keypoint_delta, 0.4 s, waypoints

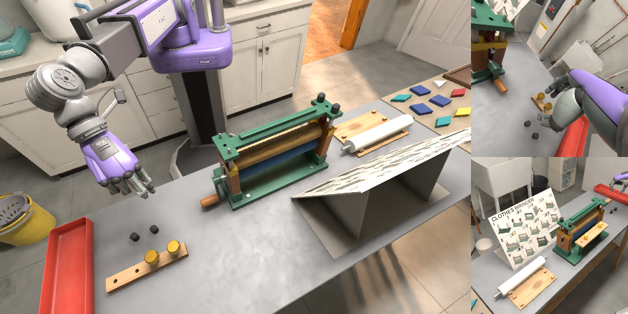R -239 382 260, 0 100 0, 70 0 -71, 42, tips 15 19 122, 24 76 123, 6 76 123, -8 31 78, -18 32 70. Base. Camera 586, -6 76 65, 100 7 0

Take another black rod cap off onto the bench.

R545420524493500499508500501t500500500i500500500m500500500r500500499l500500501 B500501500
